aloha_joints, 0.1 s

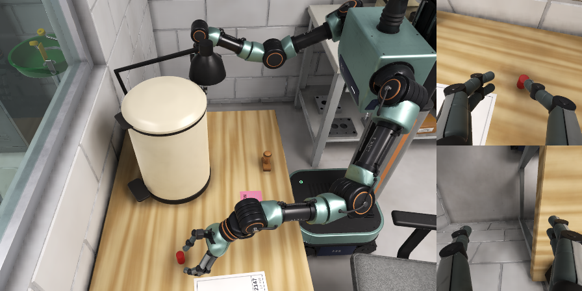R joints 58 0 58 0 -116 -90, 657 -237 103, 0 0 -100, 0 100 0, 126, tips 0 -75 146, 12 74 147, -12 74 147. L joints 31 40 71 35 -58 89, 693 562 78, 72 15 -68, 20 -98 0, 50, tips 0 34 145, 12 -33 147, -12 -33 147. Torso joints 587. Camera 605 971 985, 0 -68 -73, -100 3 -2
[0.537, 0.690, 1.237, 0.611, -1.013, 1.556, 0.39, 0.000, 0.034, 0.145, 0.012, -0.033, 0.147, -0.012, -0.033, 0.147, 1.004, 0.000, 1.015, -0.001, -2.018, -1.571, 1.00, 0.000, -0.075, 0.146, 0.012, 0.074, 0.147, -0.012, 0.074, 0.147, 0.587]

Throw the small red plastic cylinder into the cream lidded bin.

[0.569, 0.702, 1.144, 0.804, -0.997, 1.296, 0.40, 0.000, 0.034, 0.145, 0.012, -0.033, 0.147, -0.012, -0.033, 0.147, 1.004, 0.000, 1.014, -0.001, -2.017, -1.571, 1.00, 0.000, -0.075, 0.146, 0.012, 0.074, 0.147, -0.012, 0.074, 0.147, 0.587]
